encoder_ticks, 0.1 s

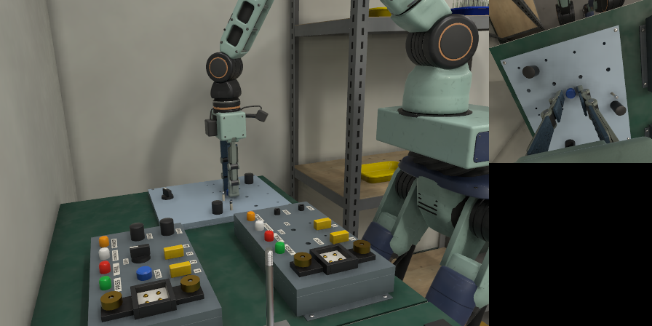R joints 13 41 -15 111 20 31 -41, 446 -192 24, 0 0 -100, 1 100 0, 33. Torso joints 380. Base. Camera 713 704 348, -31 -91 -28, -94 33 -3
2191,2518,1876,3307,2273,2397,1582,33,380,0,0,2048

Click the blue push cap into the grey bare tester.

2190,2520,1876,3306,2274,2396,1583,0,380,0,0,2048
